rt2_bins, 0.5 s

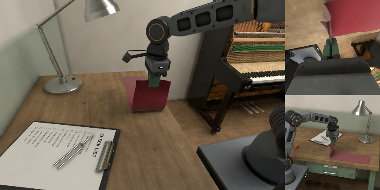R 353 335 136, 6 0 -100, 100 -2 6, 3. Camera -117 518 412, 80 -24 -55, -25 -97 6

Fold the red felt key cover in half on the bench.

0 169 128 136 129 124 128 247
